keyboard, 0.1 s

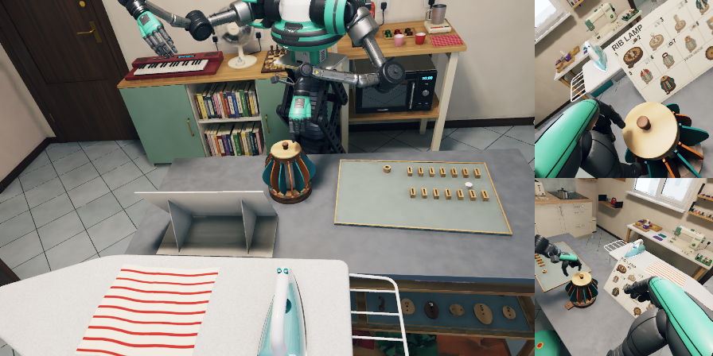R -402 425 1311, 41 90 11, 28 -1 -96, 96, tips 15 -12 123, 21 106 124, 4 106 125, -13 107 122, -28 104 102. L 6 735 1126, -9 100 0, 19 1 98, 37, tips 15 -10 124, 15 -81 125, 6 -44 74, -10 -40 66, -21 -39 59. Base. Camera 1764, -8 63 77, 99 13 0

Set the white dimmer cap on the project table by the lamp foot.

L> x3 thumb 0 1 0 middle -1 -1 0
